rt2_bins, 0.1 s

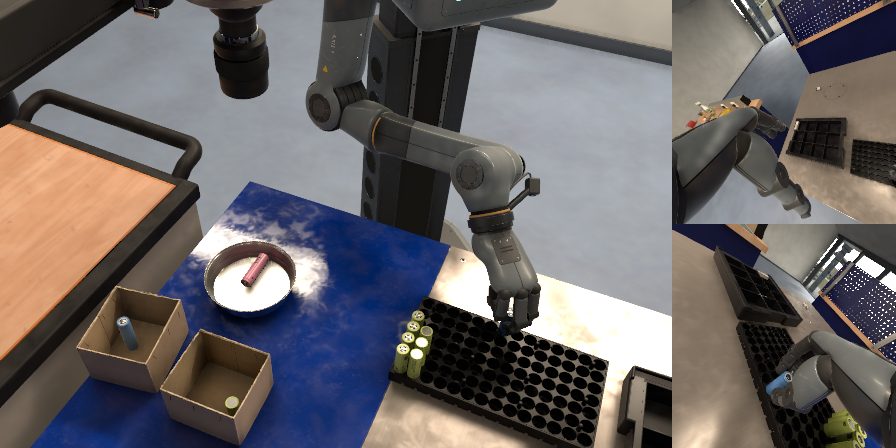R 547 -169 61, 14 -1 -99, 99 -7 14, 20, tips 17 28 124, 25 66 125, 6 64 125, -13 40 66. L 606 -1 479, 0 0 -100, -100 0 0, 96, tips 17 13 122, 29 -106 123, 6 -107 125, -18 -107 121. Camera 993 -623 841, -65 25 -71, 35 94 1

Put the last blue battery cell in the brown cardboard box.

0 128 128 128 128 128 128 227 128 129 128 128 127 128 128 127 128 128 128 128 128 128 128 128 128 128 0 128 128 128 128 128 128 128 128 128 128 128 128
